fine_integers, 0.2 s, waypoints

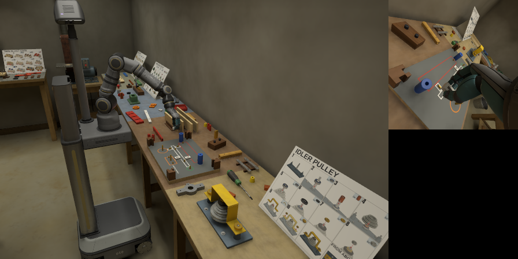R 406 -246 130, -2 0 -100, 12 -99 0, 14, tips 13 25 105, 18 53 105, 3 51 106. Base. Camera -92 -1558 765, 39 82 -42, 91 -42 2
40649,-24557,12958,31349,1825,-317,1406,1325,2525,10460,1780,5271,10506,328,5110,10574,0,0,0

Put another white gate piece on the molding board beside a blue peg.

40268,-27812,10264,31278,1699,-223,8,1364,3224,10297,1762,4896,10408,346,4808,10448,8,4,-1
